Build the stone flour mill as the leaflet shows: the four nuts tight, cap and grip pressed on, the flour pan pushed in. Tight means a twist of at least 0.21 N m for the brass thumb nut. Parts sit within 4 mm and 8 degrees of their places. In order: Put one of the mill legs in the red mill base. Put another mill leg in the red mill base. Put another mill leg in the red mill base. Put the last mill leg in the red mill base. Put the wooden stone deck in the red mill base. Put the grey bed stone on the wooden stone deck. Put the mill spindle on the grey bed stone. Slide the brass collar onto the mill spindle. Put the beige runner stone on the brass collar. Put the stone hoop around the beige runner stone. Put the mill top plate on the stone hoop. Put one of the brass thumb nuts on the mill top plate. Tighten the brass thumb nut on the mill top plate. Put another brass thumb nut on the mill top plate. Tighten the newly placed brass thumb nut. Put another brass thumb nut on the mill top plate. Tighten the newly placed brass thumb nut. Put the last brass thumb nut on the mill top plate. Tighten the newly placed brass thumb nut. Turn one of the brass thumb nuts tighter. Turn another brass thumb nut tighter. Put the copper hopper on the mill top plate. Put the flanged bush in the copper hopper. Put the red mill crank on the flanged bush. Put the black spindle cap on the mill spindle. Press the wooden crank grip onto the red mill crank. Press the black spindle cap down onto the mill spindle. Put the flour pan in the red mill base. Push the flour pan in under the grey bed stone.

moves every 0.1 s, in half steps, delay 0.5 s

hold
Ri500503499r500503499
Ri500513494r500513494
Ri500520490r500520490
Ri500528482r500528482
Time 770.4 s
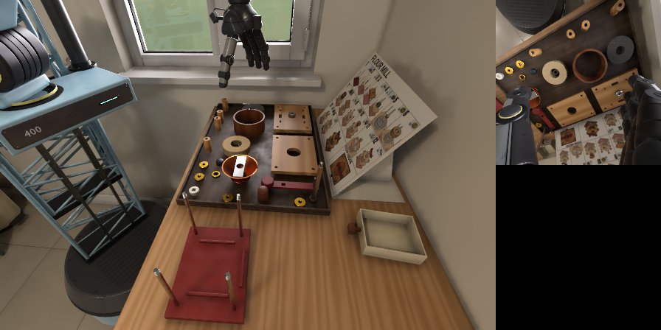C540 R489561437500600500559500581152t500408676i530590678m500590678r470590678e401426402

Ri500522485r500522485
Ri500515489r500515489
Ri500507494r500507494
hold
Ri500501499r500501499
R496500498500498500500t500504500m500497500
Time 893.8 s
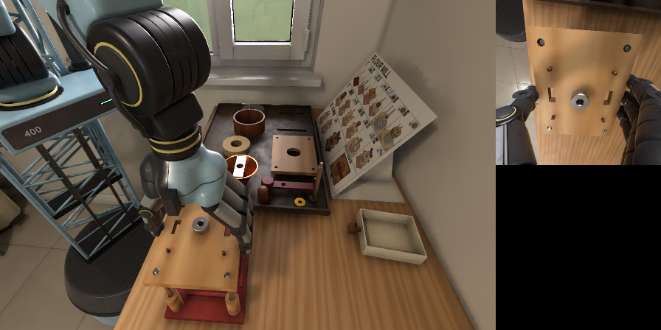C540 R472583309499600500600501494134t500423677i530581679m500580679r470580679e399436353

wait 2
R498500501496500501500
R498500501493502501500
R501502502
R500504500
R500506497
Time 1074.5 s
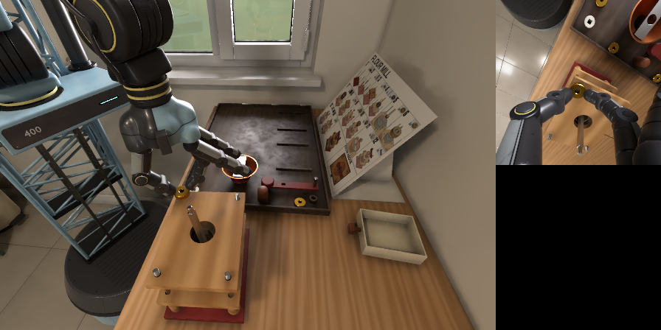C540 R460576330501600500593499536015t500479676i530625657m500518678r470625657e386425365

Rt500501500m500497499
R500500500t500503499i500499501m500493497r500499501
Rt500506497i500495504m500488495r500495504
Rt500507497i500491508m500487494r500491508
hold
Ri500492506r500492506
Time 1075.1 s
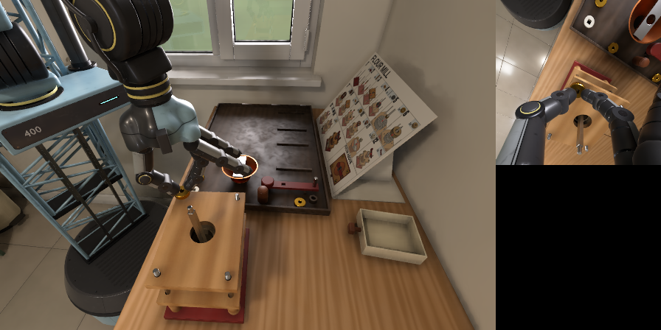C540 R461576330501600500593499536006t500485676i530625657m500514680r470625657e386425365

Ri500492506r500492506
Ri500492506r500492506
Ri500492505r500492505
Ri500496503r500495503
hold
Ri500498501r500496502
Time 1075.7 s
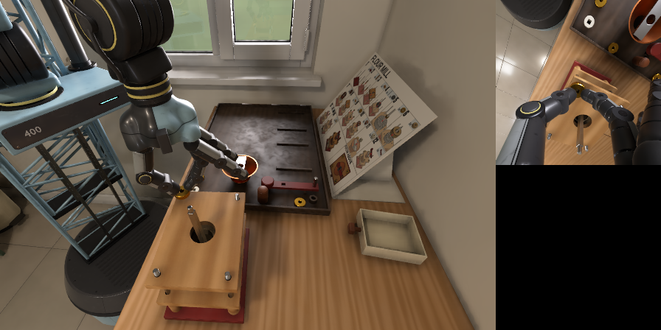C540 R461576330501600500593499536006t500485676i530616665m500514679r470616664e386425365

Ri500500499r500495503
hold
Rr500496502
hold
hold
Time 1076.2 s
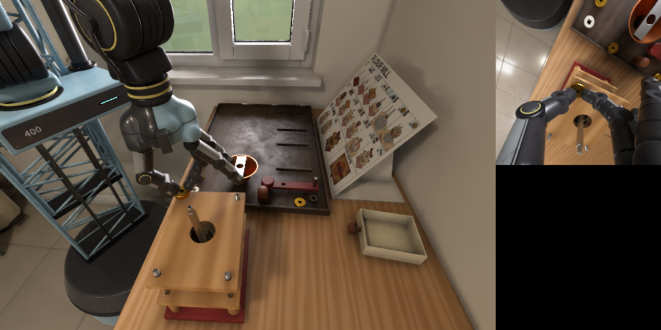C540 R461576330501600500593499536006t500485676i530607671m500514679r470606671e386425365

Rt500506497i500506497m500488495
Rt500499499i500514490m500497497r500508495
Rt500488499i500519486m500509498r500519487
Rt500483500i500514490m500516499r500521485
Rt500484500i500512490m500517500r500518487
Rm500511501r500509493
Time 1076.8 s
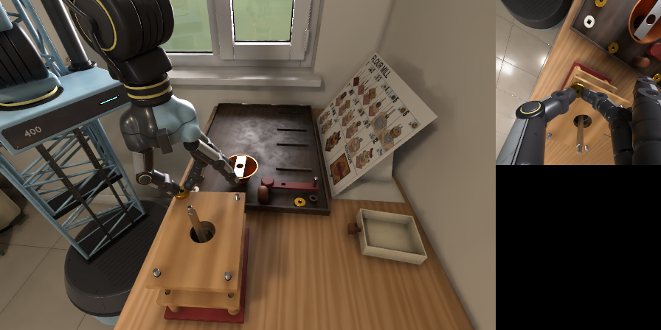C540 R461576330501600500593499536006t500485676i530602674m500514679r470599675e386425365

Rr500505496
Rt500498500m500501500
hold
hold
R500500500500494500500
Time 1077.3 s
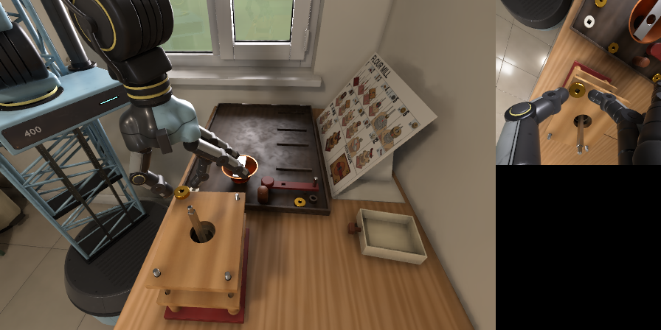C540 R460576330501600500593499536035t500470676i530622660m500528678r470622659e386425365

R500500500500480500500
R499500498500458500500
R499500498500436500500
R499500498500420500500
R500500500500412500500
R500500500499410498500
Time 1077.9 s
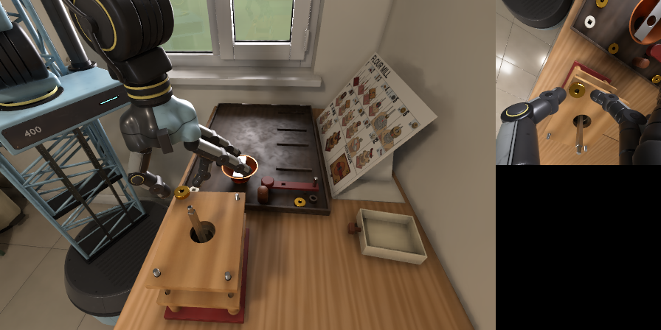C540 R461576330501600500592499539040t500467676i530625657m500531678r470625657e386425365

R500500500499412498500
R500500500499412498500
R500500500498412501500
R500500500498412501500
R500500500500412500500
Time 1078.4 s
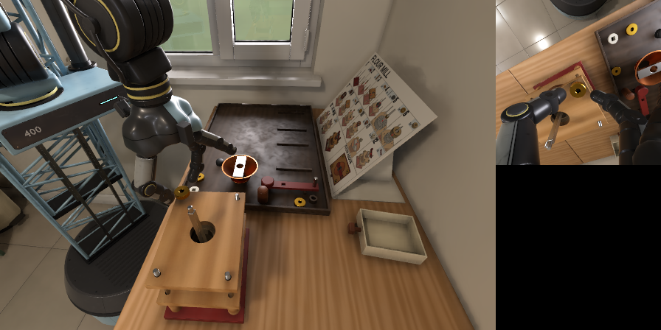C540 R460576330501600501550499586040t500467676i530625657m500531678r470625657e383426360

R500500500499418498500
R500500500499434498500
R501500502500452500500
R500500500500476500500
hold
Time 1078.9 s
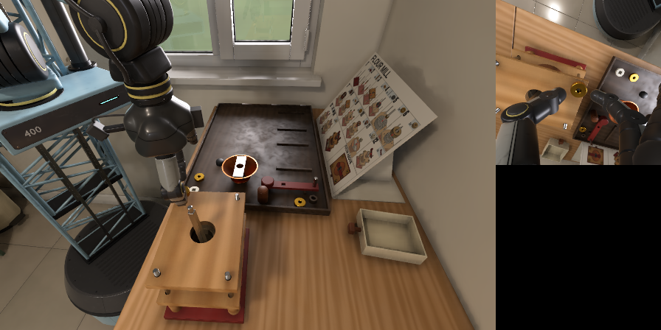C540 R461576330501600500473500596040t500467676i530625657m500531678r470625657e379427353

hold
hold
R500502500500496500500
R500504500500486500500
R498506501501476502500
